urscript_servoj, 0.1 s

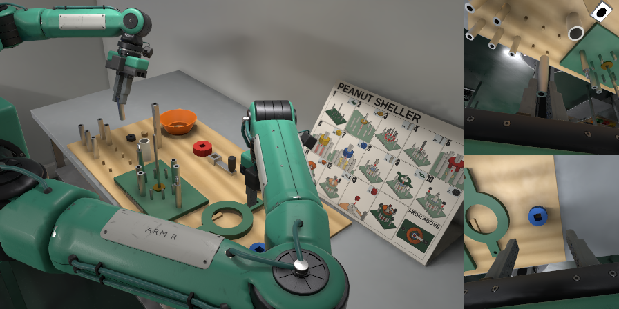R joints 90 73 -86 118 -88 93 -125, 484 -381 150, 0 0 -100, -17 -98 0, 70. L joints 95 38 -90 93 118 -104 67, 540 173 200, -43 -6 -90, 14 -99 0, 14. Torso joints 628. Camera -71 -777 723, 63 55 -54, 66 -75 1
servoj([1.5634, 1.2794, -1.4978, 2.0622, -1.5409, 1.6278, -2.1824]) # right
rq_move(93) # right
servoj([1.6630, 0.6552, -1.5697, 1.6151, 2.0579, -1.8181, 1.1674]) # left
rq_move(222) # left
set_torso([0.628])

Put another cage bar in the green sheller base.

servoj([1.5611, 1.2804, -1.4990, 2.0635, -1.5426, 1.6251, -2.1822]) # right
servoj([1.6613, 0.5711, -1.5723, 1.5874, 2.0676, -1.7854, 1.2169]) # left
rq_move(230) # left
set_torso([0.629])
